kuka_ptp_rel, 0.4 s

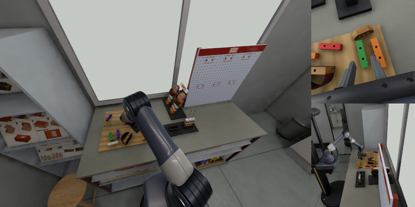R joints -28 65 72 -30 62 135, 522 134 83, -1 -50 -86, -100 -3 2, 36. Torso joints 592. Base. Head -12 43. Camera 23 139 843, 72 -15 -68, -20 -98 0

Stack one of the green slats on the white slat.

PTP_REL {A1 -0.60, A2 1.82, A3 -0.97, A4 -0.73, A5 -0.42, A6 2.06}
